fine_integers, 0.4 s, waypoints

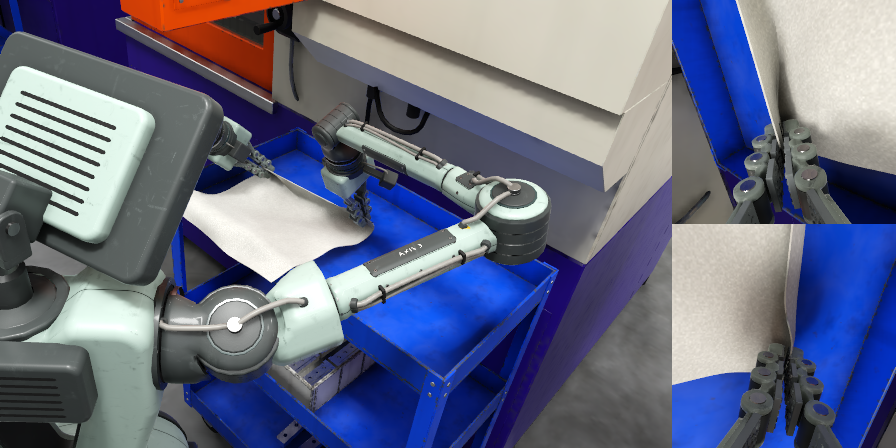R 557 -405 780, 29 -30 -91, 65 -64 42, 2. L 709 -214 776, 51 -52 -69, -49 49 -72, 2. Camera -370 -254 1450, 80 -9 -60, -4 -99 10
55727,-40506,77956,25267,10501,2240,219,70875,-21417,77632,-10122,24425,-10505,169

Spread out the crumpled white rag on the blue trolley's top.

60348,-45151,76271,25165,10464,2339,543,75443,-25978,75999,-9883,23827,-11178,43
